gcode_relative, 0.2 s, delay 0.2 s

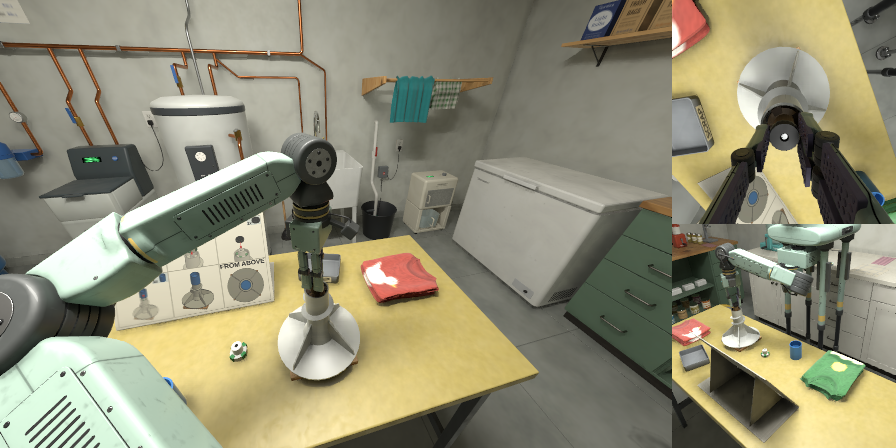R 592 -69 1033, -1 0 -100, -88 48 1, 28. Base. Camera 243 -23 1370, 83 -22 -52, -25 -97 0

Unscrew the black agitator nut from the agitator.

G91 G1 X0.0 Y0.0 Z0.0 A-0.2 B-0.4 C16.3 S0.1
